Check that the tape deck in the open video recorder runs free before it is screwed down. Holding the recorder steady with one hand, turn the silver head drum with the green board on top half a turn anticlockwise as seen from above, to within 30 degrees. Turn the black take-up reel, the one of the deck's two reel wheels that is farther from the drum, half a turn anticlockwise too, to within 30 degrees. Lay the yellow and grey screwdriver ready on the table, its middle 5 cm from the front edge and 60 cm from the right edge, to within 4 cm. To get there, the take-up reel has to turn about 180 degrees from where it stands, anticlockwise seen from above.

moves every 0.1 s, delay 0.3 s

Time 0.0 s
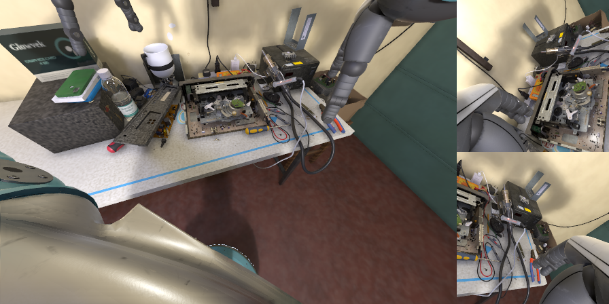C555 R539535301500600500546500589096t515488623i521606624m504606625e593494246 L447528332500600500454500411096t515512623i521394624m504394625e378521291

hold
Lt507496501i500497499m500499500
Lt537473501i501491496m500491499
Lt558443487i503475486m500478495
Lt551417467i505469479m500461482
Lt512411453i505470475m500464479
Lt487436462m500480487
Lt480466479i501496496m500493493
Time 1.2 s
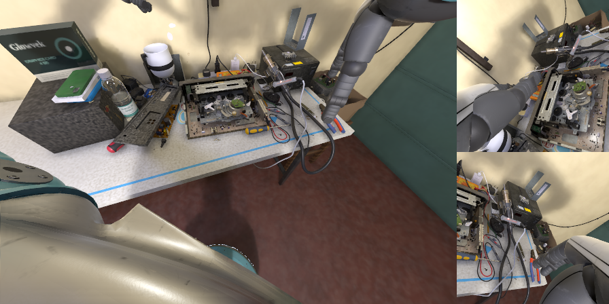C555 R539535301500600500546500589096t515488623i521606624m504606625e593494246 L447528332500600500454500411032t564402577i527359600m504351606e378520290

Lt478517512i502521513m501580446
Lt482511506i500513506
Lt490505502i500506503
Lt496503501m500500493
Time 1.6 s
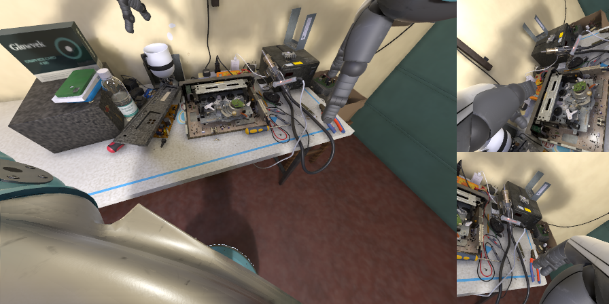C555 R539535301500600500546500589096t515488623i521606624m504606625e593494246 L447528332500600500454500411000t550409589i528376614m505427620e378521291

Lt500503500m500499494
R500502502501498499500t500506501i500494501m500494500 L500504500
R499506506501495498500t500511501i500489501m500488500 L500510500t500502500m500500497
R499511511502491496500t500511501i500488501m500488500 L500519500500499500500
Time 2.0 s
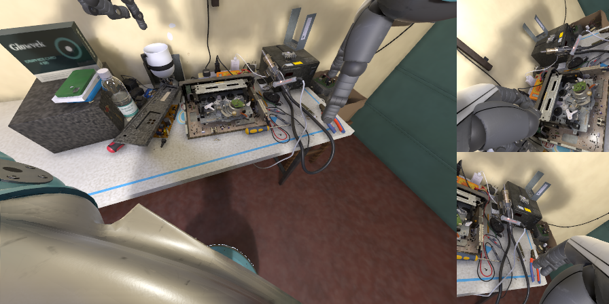C555 R539535301500600500546500589096t515488623i521606624m504606625e593494246 L447528332500600500454500411000t533419594i529389621m505460569e378521291

R499515516503488494500t500512500i500488500m500488500 L500527501499498500500
R498518518504485492500t500512500i500489500m500488500 L500534500499498500500
R498519519505484492500t500512500i500489500m500488500 L500539500499498500500
R498519520505483492500t500513500i500489500m500488500 L501541500499498500500e512554514
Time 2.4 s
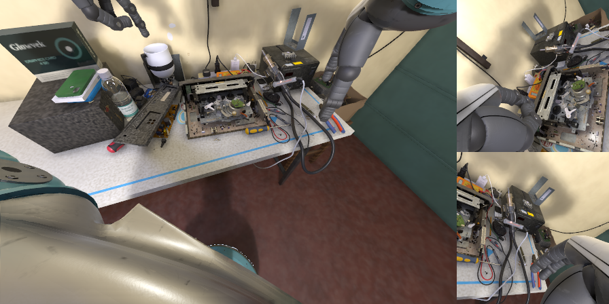C555 R539538303503600502539497592083t515498624i521595626m504596625e593496248 L447533332500600500455500411000t533422594i529390622m505460564e378526293

R499519520505484492500t500511500i500489500m500488500 L501541501499497501500e511548506
R499519519505484492500t500505500i500497500m500498500 L502541502499496501500e509542499
R499519519505483492500t501518497i500488498m500494499 L505540504499495500500
R499519519504483492500t500501500i500498500m500498500 L511538508498493500500
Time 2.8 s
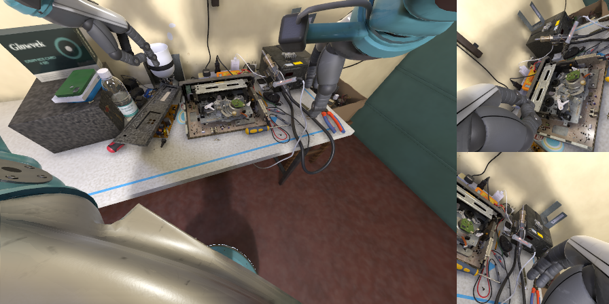C555 R538545312514599510517488598055t515511624i521582626m504582625e594501251 L447548331501600499457499410000t533422594i529390622m505460564e382547300

R499520519504484492500t500506499i500493499m500495499 L517534512497491500500
R499519518505485493500t499494501i500503501m500499500 L521527514496490500500e499480508
R499517517504486494500 L521520516497490500500e506481516
R500516516504487494500 L522514517497489500500e519497525
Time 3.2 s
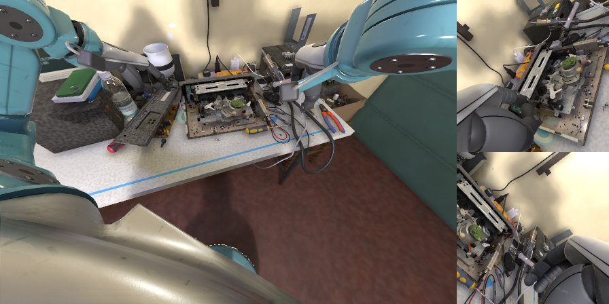C555 R538553320522595520491481598032t516525623i521571625m504575625e596506253 L450565333501600496464497407000t533422594i529390622m505460564e385561299

R500516517504486493500 L525510519496488499500e532510531
R500519518504484493500 L529507521496487500500e539512534
R500519519505484493500 L530505522496487500500e542512531
R500520519505484492500 L531503522496487500500e545511528
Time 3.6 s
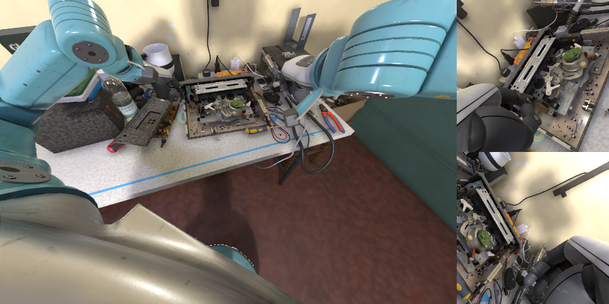C555 R538561328526591531469478592038t515520624i521573626m504573625e597512256 L458575339501600491479491403000t533422594i529390622m505460564e389556305

R499520519505484492500 L531503522496487500500e541502524
R499519519505483492500 L530503521497487500500e535492521
R500519519504483493500 L530503521497486500500e532487518
R500520520504484492500 L530503522496486500500e533487516
